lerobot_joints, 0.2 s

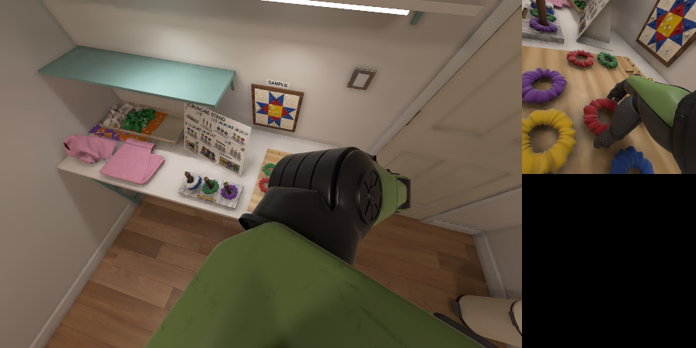R joints -43 38 55 25 66, 81 -493 790, 9 19 -98, 90 -44 0, 81, tips 15 -2 125, 24 94 125, 6 94 126, -10 43 56. Torso joints 902. Base. Head -58 60. Camera 85 -57 1640, 26 -42 -87, -85 -53 0
{"j1.pos": -43.5, "j2.pos": 38.4, "j3.pos": 54.6, "j4.pos": 24.9, "j5.pos": 65.7, "grip.pos": 84, "thumb_x.pos": 14.6, "thumb_y.pos": -1.7, "thumb_z.pos": 125.0, "index_x.pos": 24.0, "index_y.pos": 94.4, "index_z.pos": 125.4, "middle_x.pos": 5.8, "middle_y.pos": 94.1, "middle_z.pos": 125.6, "ring_x.pos": -10.0, "ring_y.pos": 42.6, "ring_z.pos": 56.1, "t1.pos": 902.2, "forward.pos": 0.0, "left.pos": 0.0, "turn_left.pos": 0.0, "pan.pos": -58.0, "tilt.pos": 60.1}

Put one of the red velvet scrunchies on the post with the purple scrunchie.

{"j1.pos": -46.4, "j2.pos": 40.7, "j3.pos": 58.2, "j4.pos": 25.2, "j5.pos": 65.5, "grip.pos": 69, "thumb_x.pos": 14.8, "thumb_y.pos": 8.0, "thumb_z.pos": 126.0, "index_x.pos": 23.0, "index_y.pos": 88.6, "index_z.pos": 126.6, "middle_x.pos": 5.8, "middle_y.pos": 90.7, "middle_z.pos": 125.6, "ring_x.pos": -10.0, "ring_y.pos": 42.6, "ring_z.pos": 56.0, "t1.pos": 902.2, "forward.pos": 0.0, "left.pos": 0.0, "turn_left.pos": 0.0, "pan.pos": -58.0, "tilt.pos": 60.1}
